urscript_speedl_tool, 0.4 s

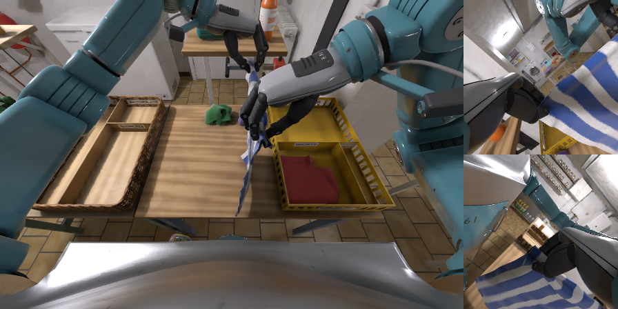R 55 209 180, -21 98 0, -98 -21 0, 5, tips 15 38 124, 21 58 125, 4 58 125. L 52 210 400, 37 93 0, -93 37 0, 3, tips 16 -40 123, 21 -57 124, 4 -58 125. Base. Head 0 57. Camera 581, 0 84 54, 100 0 0

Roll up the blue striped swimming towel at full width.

speedl(in_tool([-0.009, 0.148, 0.013, 0.07, 0.01, 0.00]), a=5) # right
rq_move(255) # right
set_thumb([0.000, 0.000, 0.000]) # right
set_index([0.000, 0.000, 0.000]) # right
set_middle([0.000, 0.000, 0.000]) # right
speedl(in_tool([-0.009, 0.115, -0.109, -0.07, 0.00, 0.01]), a=5) # left
rq_move(255) # left
set_thumb([0.000, 0.000, 0.000]) # left
set_index([0.000, 0.000, 0.000]) # left
set_middle([0.000, 0.000, 0.000]) # left
set_base([0.000, 0.000, 0.000])
set_head([0.00, 0.00])
